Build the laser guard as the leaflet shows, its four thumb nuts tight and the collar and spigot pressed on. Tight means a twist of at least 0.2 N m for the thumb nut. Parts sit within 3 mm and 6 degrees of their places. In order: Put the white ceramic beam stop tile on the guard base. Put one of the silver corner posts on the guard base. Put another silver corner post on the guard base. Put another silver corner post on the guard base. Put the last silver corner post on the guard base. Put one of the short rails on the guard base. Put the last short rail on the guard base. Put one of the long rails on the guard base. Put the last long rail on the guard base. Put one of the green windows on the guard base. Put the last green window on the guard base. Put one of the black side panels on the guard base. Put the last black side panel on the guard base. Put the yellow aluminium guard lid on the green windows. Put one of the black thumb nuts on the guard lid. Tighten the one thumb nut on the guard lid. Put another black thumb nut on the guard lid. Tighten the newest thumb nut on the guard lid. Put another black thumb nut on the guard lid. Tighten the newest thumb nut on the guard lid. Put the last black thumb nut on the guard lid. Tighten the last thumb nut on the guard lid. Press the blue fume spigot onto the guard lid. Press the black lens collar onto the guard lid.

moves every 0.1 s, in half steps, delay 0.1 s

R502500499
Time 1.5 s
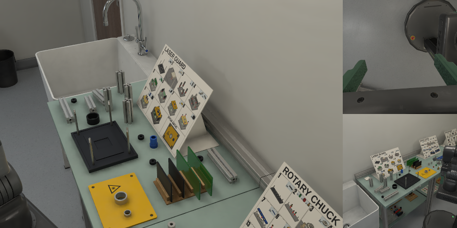C535 R319688540500600500572500431110e372610467

R515500501500502500500
R537500505500504500500
R560500510500506500500
R578504515500508500500
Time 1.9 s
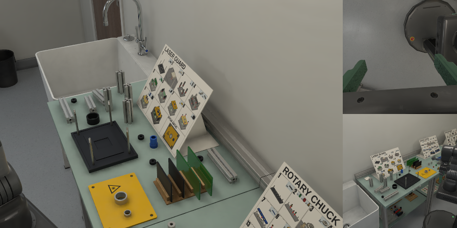C535 R324688541500600500571500429110e373610466

R585506515500508500500
R586506512500508500500
R585506510500510500500
R587506510501510497500
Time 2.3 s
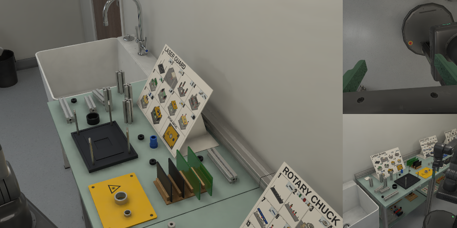C535 R339689544499600500567500426110e374611461

R588506512501510497500
R589508515499508498500
R588508518499508498500
R588504518501510497500
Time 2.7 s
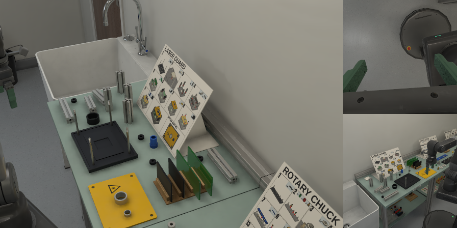C535 R358691547499600500561500421110e371611458

R589502515502510499500
R591504515500510500500
R589506515499510498500
R587506516501508497500
